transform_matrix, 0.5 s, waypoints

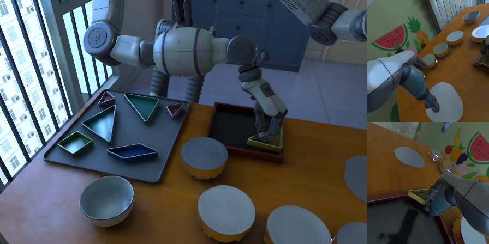R 399 465 66, 0 1 -100, 58 82 1, 0, tips 22 49 153, 30 67 154, 6 66 154. L 420 764 230, 0 0 -100, -98 18 0, 119, tips 21 13 152, 30 -130 154, 6 -130 154. Camera 1086 469 596, -74 -29 -62, -38 93 2
right matrix: -0.818 0.576 -0.002 0.399 0.576 0.818 0.009 0.465 0.007 0.006 -1.000 0.066; gripper: 0.000; thumb: 0.022 0.049 0.153; index: 0.030 0.067 0.154; middle: 0.006 0.066 0.154
left matrix: -0.177 -0.984 0.000 0.420 -0.984 0.177 0.003 0.764 -0.003 0.000 -1.000 0.230; gripper: 0.119; thumb: 0.021 0.013 0.152; index: 0.030 -0.130 0.154; middle: 0.006 -0.130 0.154

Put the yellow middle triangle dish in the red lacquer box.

right matrix: -0.818 0.576 0.005 0.400 0.576 0.817 0.024 0.465 0.009 0.022 -1.000 0.063; thumb: 0.023 0.064 0.147; index: 0.029 0.056 0.150; middle: 0.007 0.060 0.151
left matrix: -0.176 -0.984 0.000 0.420 -0.984 0.176 0.002 0.764 -0.002 0.001 -1.000 0.229
